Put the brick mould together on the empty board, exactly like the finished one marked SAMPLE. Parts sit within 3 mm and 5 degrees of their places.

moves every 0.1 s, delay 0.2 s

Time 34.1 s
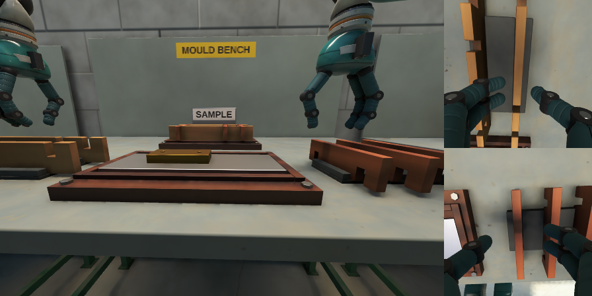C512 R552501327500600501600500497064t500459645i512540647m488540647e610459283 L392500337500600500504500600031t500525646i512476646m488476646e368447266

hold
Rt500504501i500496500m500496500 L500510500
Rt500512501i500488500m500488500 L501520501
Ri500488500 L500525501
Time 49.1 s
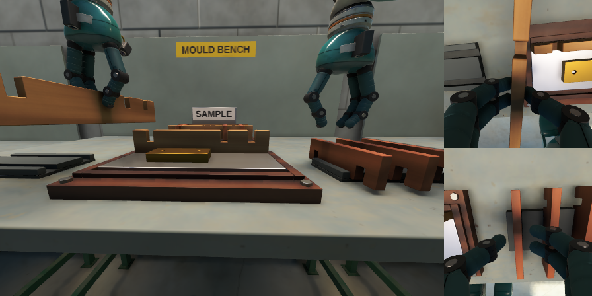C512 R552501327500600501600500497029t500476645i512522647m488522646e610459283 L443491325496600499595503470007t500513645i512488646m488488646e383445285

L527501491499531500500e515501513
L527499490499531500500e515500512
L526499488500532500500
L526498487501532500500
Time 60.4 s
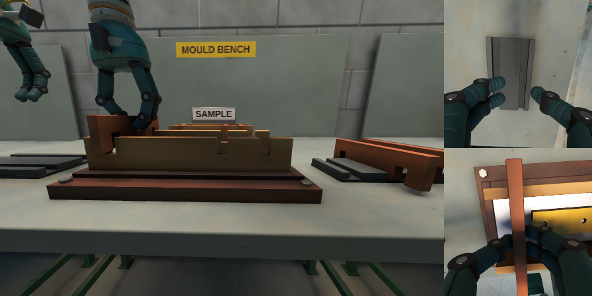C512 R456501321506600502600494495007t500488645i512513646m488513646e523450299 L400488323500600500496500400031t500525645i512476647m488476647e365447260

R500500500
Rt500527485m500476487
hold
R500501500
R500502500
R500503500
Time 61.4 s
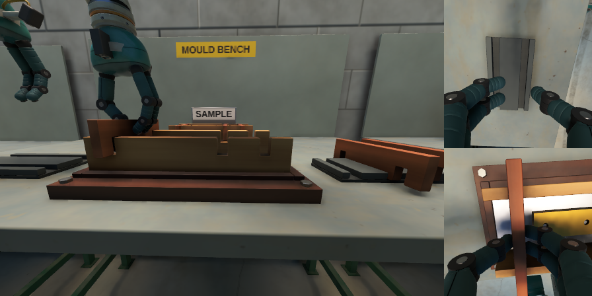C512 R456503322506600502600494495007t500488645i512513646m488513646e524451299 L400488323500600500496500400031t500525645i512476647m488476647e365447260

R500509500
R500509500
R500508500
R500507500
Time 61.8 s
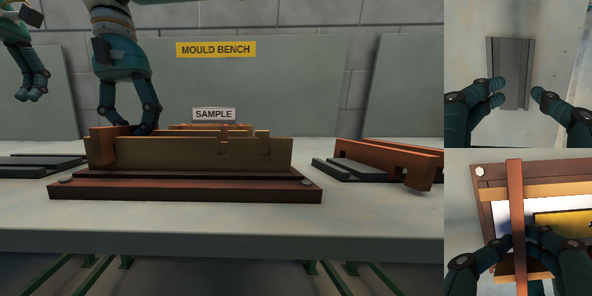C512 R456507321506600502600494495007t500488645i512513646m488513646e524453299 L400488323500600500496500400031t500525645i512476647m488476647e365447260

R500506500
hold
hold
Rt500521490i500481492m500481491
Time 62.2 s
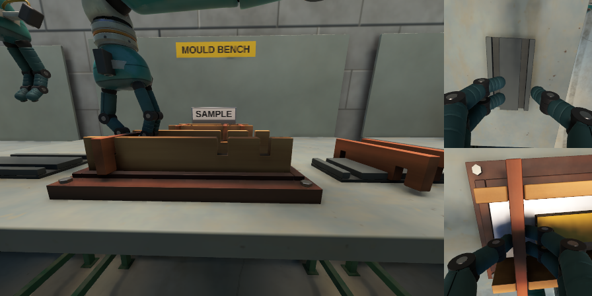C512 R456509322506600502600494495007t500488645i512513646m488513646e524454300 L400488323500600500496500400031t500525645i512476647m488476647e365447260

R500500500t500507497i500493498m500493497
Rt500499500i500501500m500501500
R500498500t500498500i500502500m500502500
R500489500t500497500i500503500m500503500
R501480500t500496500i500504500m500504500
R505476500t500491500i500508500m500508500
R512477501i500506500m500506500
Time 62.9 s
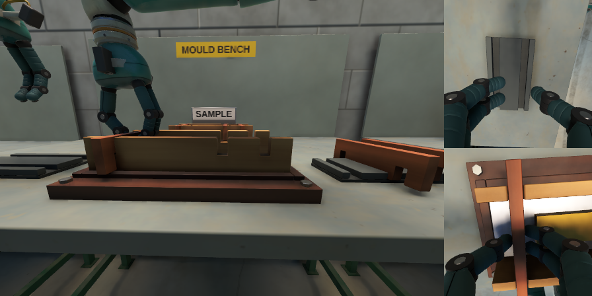C512 R456507321506600502600494495013t500485645i512515647m488515646e524453299 L400488323500600500496500400031t500525645i512476647m488476647e365447260

R528483502
R544490502t500498500
R553496503499500501500
R556499503
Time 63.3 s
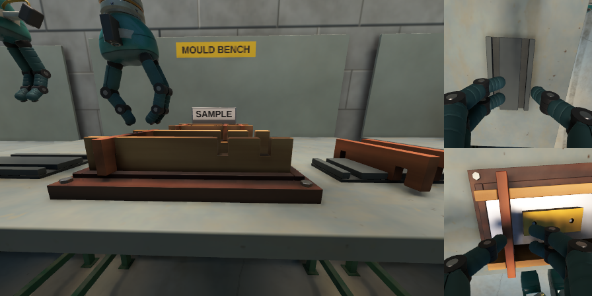C512 R462498322506600502600494495027t500477645i512522647m488522646e530448301 L400488323500600500496500400031t500525645i512476647m488476647e365447260

R557500503
R556500503499500500500e555499499
R556500503499500501500
R556500503
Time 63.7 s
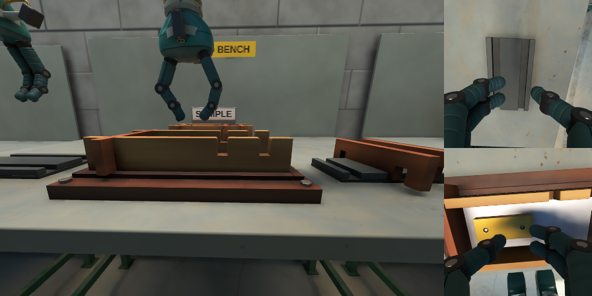C512 R489497323504600502600496495028t500476645i512522647m488522646e561448304 L400488323500600500496500400031t500525645i512476647m488476647e365447260

R555501503
R555501503499500500500
R556500503499499501500
R556500503
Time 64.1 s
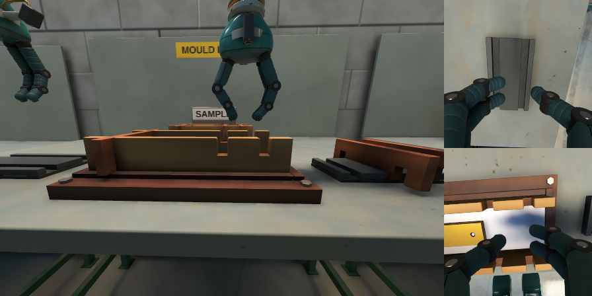C512 R510497324503600502600497495028t500476645i512522647m488522646e579449300 L400488323500600500496500400031t500525645i512476647m488476647e365447260

R556500503499500500500e542500475
R556501503499500500500e540499472
R556502503
R555504502499500501500
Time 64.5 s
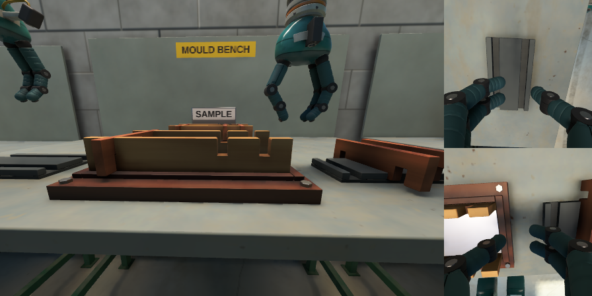C512 R538498325501600501600499496028t500476645i512522647m488522646e604451287 L400488323500600500496500400031t500525645i512476647m488476647e365447259

R549505502
R541508502
R528509502
R517509502
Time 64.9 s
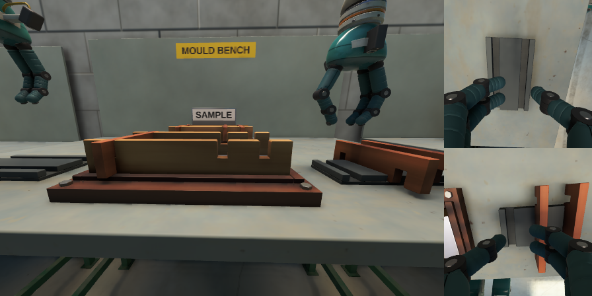C512 R560500326500600500600500496028t500476645i512522647m488522646e616453275 L400489323500600500496500400031t500525645i512476647m488476647e365447259

R508506501500500500500
hold
hold
hold
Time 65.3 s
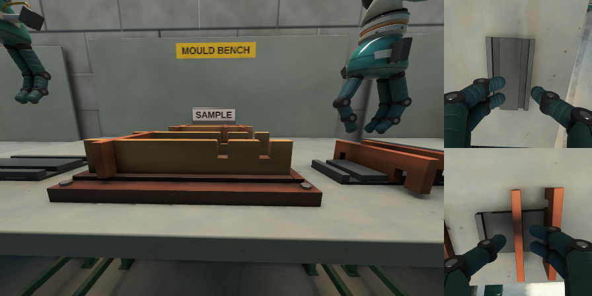C512 R567503327500600500600500496028t500476645i512522647m488522646e618454273 L400489323500600500496500400031t500525645i512476647m488476647e365447259

R499504493
R499509486
R499513486
R499515489
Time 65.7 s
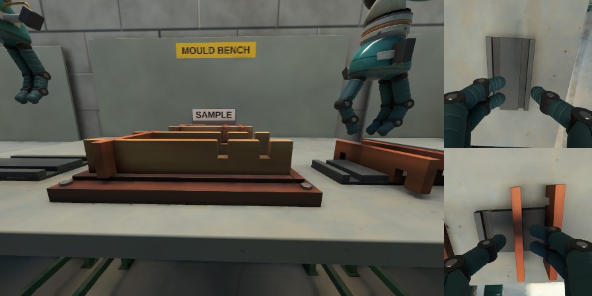C512 R567504325500600500600500496028t500476645i512522647m488522646e619454272 L400489323500600500496500400031t500525645i512476647m488476647e365447259

R499517494
R500518497
R499516498
R500512499
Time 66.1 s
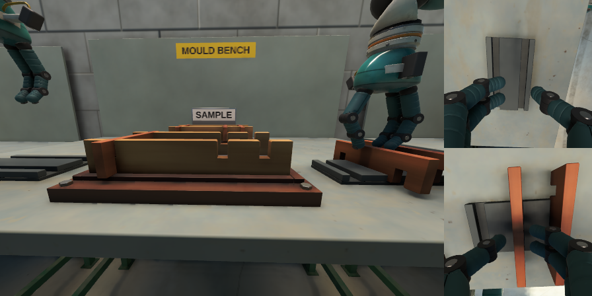C512 R566511321500600500600500496028t500476645i512522647m488522646e621456270 L400489323500600500496500400031t500525645i512476647m488476647e365447259

R500506499
hold
hold
hold
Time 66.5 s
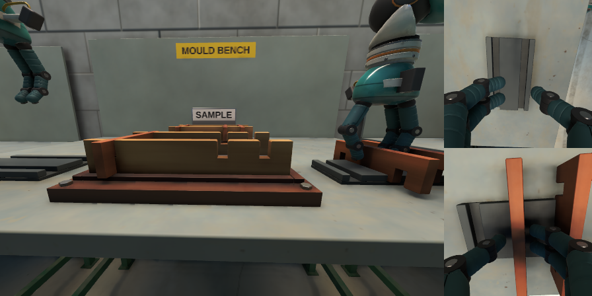C512 R566515320500600500600500496028t500476645i512522647m488522646e621457269 L400489323500600500496500400031t500525645i512476647m488476647e365447259

Rt500505500i500494499m500496500
hold
Ri500494500m500496500
Rt500505500i500495500m500495500
Rt500505500i500496500
Ri500495500m500496500
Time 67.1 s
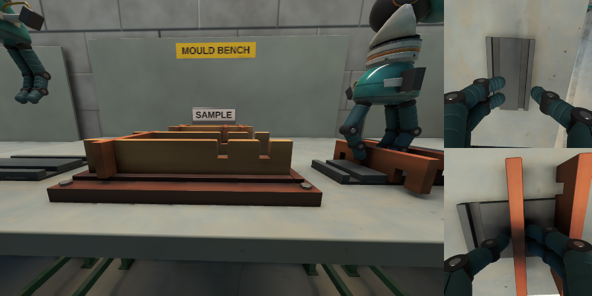C512 R566515320500600500600500496019t500481645i512517647m488519646e621457269 L400489323500600500496500400031t500525645i512476647m488476647e365447259

Rt500505500i500495500m500495500
Rt500500501i500500499
Rt500499500i500501499m500495500
Rt500511495i500490496m500492497
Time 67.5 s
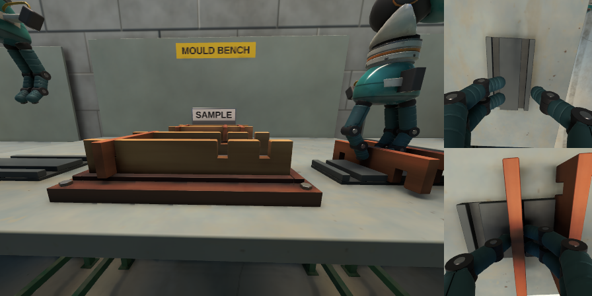C512 R566515320500600500600500496012t500485646i512514647m488515646e621457269 L400489323500600500496500400031t500525645i512476647m488476647e365447259

R500499500t500524488i500481493m500485493
R500497500t500532481i500475488m500478488
R500493501t500530482i500477489
R500489500i500476488e498493500
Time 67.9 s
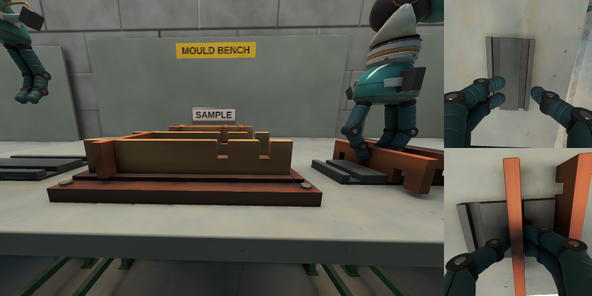C512 R566515320500600500600500496009t500486645i512512646m488512646e621457269 L400489323500600500496500400031t500525645i512476647m488476647e365447259

R497480500e497490501
R493467501e494487504
R484461500500500499500e489489512
R470462500e481489521
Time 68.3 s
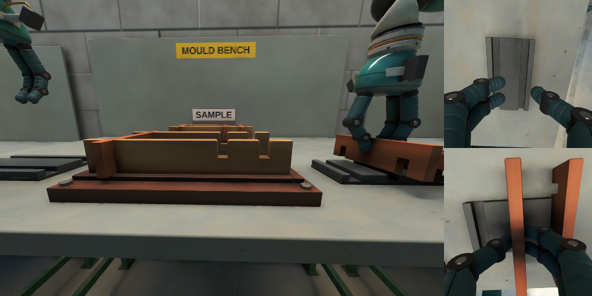C512 R565508320500600500600500496007t500488645i512512646m488512646e620453270 L400488323500600500496500400031t500525645i512476647m488476647e365447260

R458471500500500499500
R451482499
R447488500500500499500
R447496499500499498500
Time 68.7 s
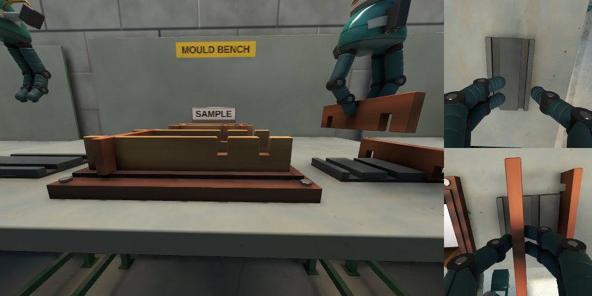C512 R551492320501600500600499496007t500488645i512512646m488512646e610448281 L400487323500600500496500400031t500525645i512476647m488476647e365447260

R446500499
R445500500500500499500e456495526
R445500500e453494523
R445501499500500499500e452494519
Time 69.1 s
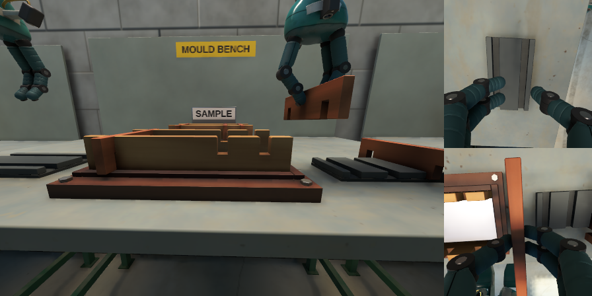C512 R531491320503600500600497497007t500488645i512512646m488512646e596447292 L400487323500600500496500400031t500525645i512476647m488476647e365447260

R449503499
R455504499
R466505500
R479507500
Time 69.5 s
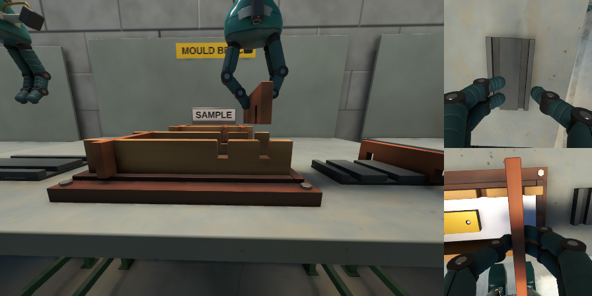C512 R507492320505600499600495497007t500488645i512512646m488512646e575446300 L400489323500600500496500400031t500525645i512476647m488476647e365447259

R490506500
R497503500t500528484i500475487m500478489
hold
hold
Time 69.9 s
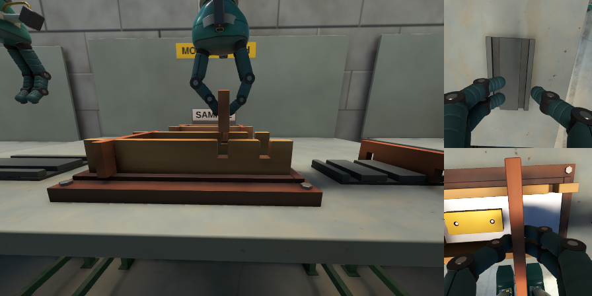C512 R497495320505600500600495497007t500488645i512512646m488512646e566447303 L400489323500600500496500400031t500525645i512476647m488476647e365447259

R500503500501501500500
R500507499502501500500
R501510500
R501511500
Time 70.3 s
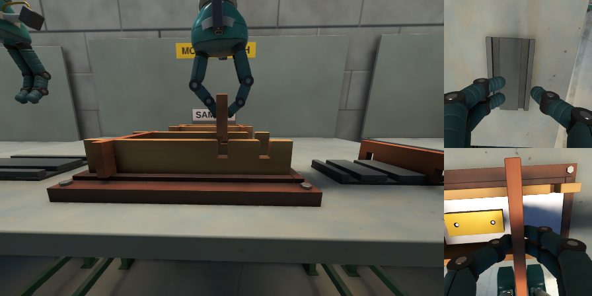C512 R497496320505600501600495496007t500488645i512512646m488512646e566447303 L400488323500600500496500400031t500525645i512476647m488476647e365447259

R500511500
R499511500
R499509500
R500505500
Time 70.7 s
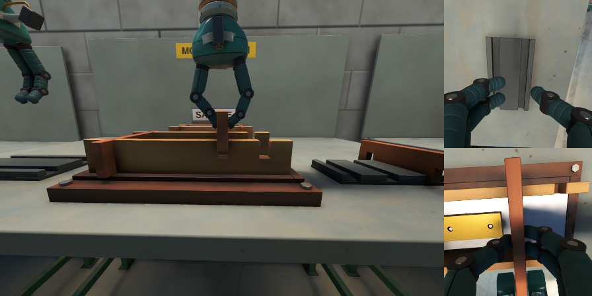C512 R497501320505600502600495496007t500488645i512512646m488512646e567450303 L400488323500600500496500400031t500525645i512476647m488476647e365447259

R500502500
hold
hold
hold
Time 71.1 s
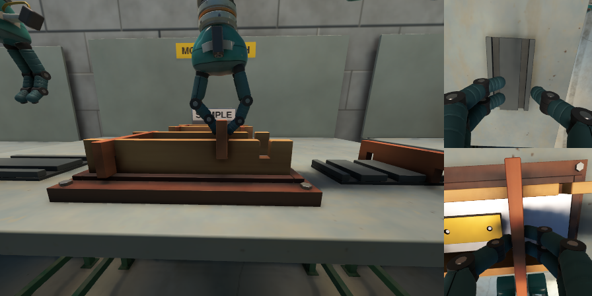C512 R497503320505600502600495496007t500488645i512512646m488512646e567451304 L400488323500600500496500400031t500525645i512476647m488476647e365447259

R501501499
R501502499
R501502500
R500503500
R500504500
R500505500
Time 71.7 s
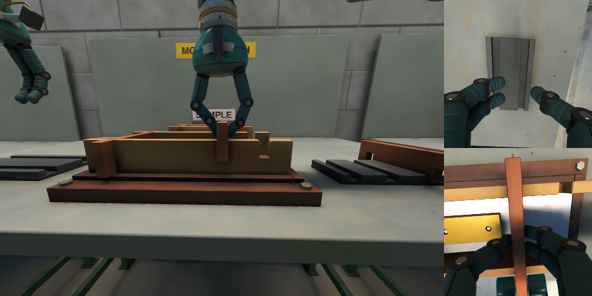C512 R497504320505600502600495496007t500488645i512512646m488512646e567452304 L400488323500600500496500400031t500525645i512476647m488476647e365447259

R500506500
R500508500
R500509500
R500509500
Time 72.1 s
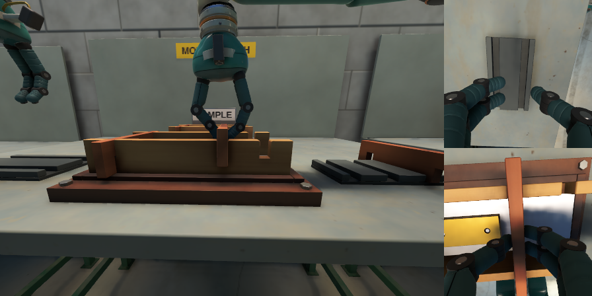C512 R497506320505600502600495496007t500488645i512512646m488512646e567453304 L400488323500600500496500400031t500525645i512476647m488476647e365447259

R500507500
R500505500
hold
R500502500
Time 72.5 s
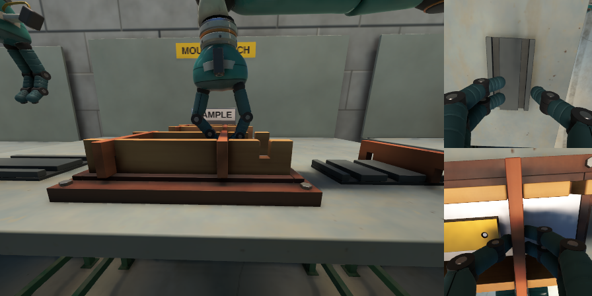C512 R497510320505600502600495496007t500488645i512512646m488512646e567455304 L400488323500600500496500400031t500525645i512476647m488476647e365447259

Rt500527485i500474487
hold
Rt500521489i500480490m500483492
Rt500507497i500493497m500494498
R500501500t500499500i500501500m500501500
Rt500498500i500502500m500502500
R500498500t500497500i500503500m500503500
R500490499t500496500i500504500m500504500
R501481500t500491500i500508500m500508500
R505476500t500493500
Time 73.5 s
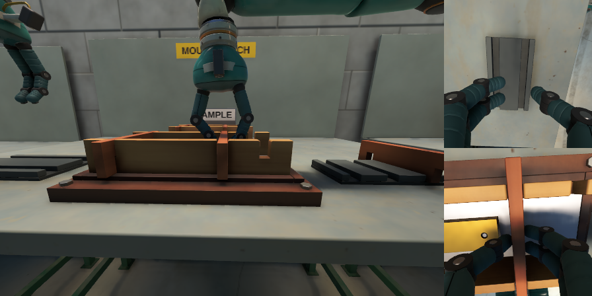C512 R497509320505600501600495496014t500484645i512515646m488515646e567454304 L400489323500600500496500400031t500525645i512476647m488476647e365447259

R511476501m500505500
R527482502
R542490503500500501500
R552496503
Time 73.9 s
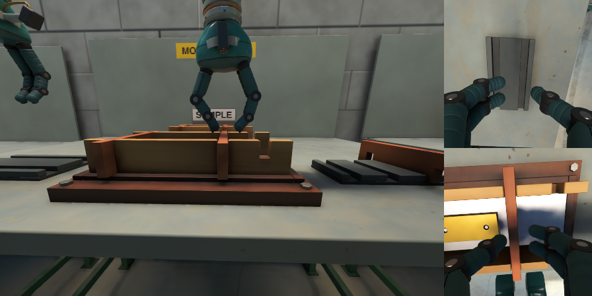C512 R499500320505600502600495496027t500477645i512522646m488522646e569450303 L400488323500600500496500400031t500525645i512476647m488476647e365447259

R555498503499500501500e549500481
R556500504e548500477
R556501505e544502475
R556501505499500501500e541503473
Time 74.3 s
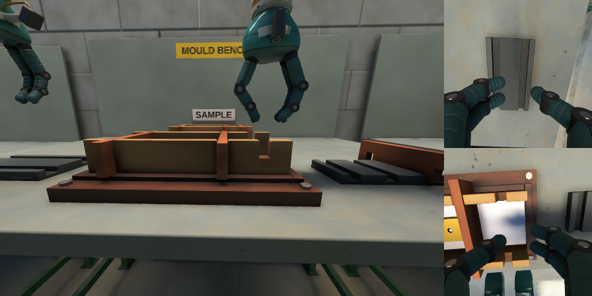C512 R520497321503600502600497496028t500477645i512522646m488522647e588450296 L400488323500600500496500400031t500525645i512476647m488476647e365447259

R555501504e538503471
R555499504e535501469
R555501504500500500500t500500501e531501469
R555501505500500501500
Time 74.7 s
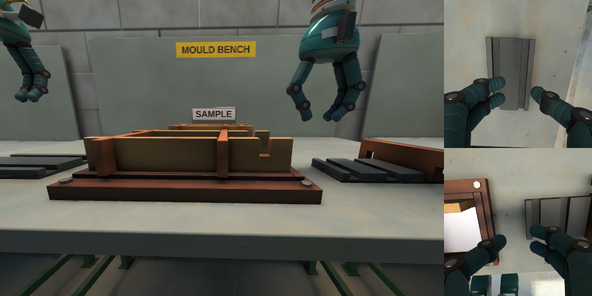C512 R544497323502600501600498496028t500477645i512522646m488522647e607450284 L400488323500600500496500400031t500525645i512476647m488476647e365447259

R554503505
R549507504
R541508503500500500500
R528509502
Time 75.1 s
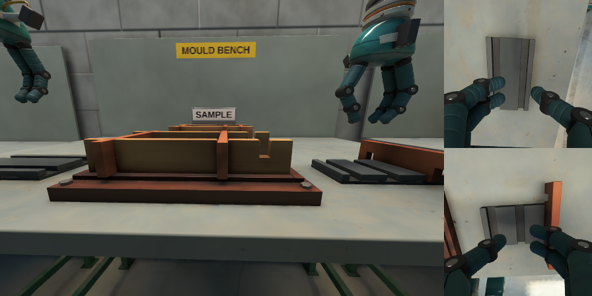C512 R571499325500600500600500496029t500477646i512523646m488523647e621451268 L400488323500600500496500400031t500525645i512476647m488476647e365447259

R516509502
R507506501
hold
hold
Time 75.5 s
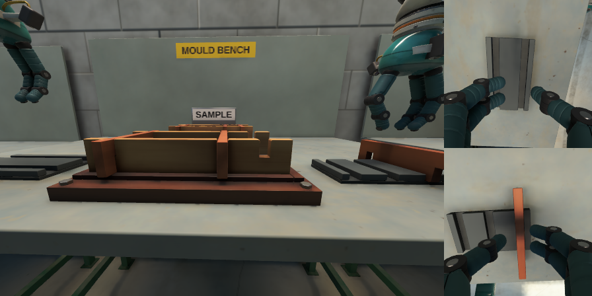C512 R582502326500600500600500496028t500477646i512523646m488523647e624452264 L400488323500600500496500400031t500525645i512476647m488476647e365447259

hold
R498506491
R498514484499500500500
R499520486
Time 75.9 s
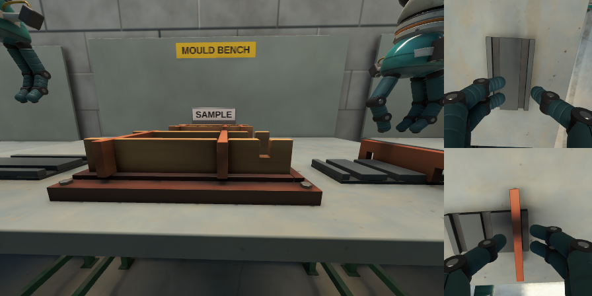C512 R582503325500600501600500496028t500477646i512523646m488523647e624452264 L400488323500600500496500400031t500525645i512476647m488476647e365447259

R499523492
R499521496
R500516498
R500509499
